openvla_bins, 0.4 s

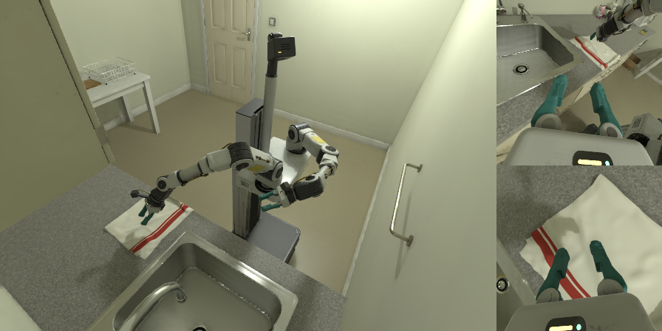R -437 218 1047, -59 76 25, -48 -59 65, 32. L 59 141 949, -94 33 10, -16 -68 72, 36. Camera 1837, 3 -76 -65

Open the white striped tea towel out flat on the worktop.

134 163 84 126 83 94 114 128 128 128 128 128 128 127
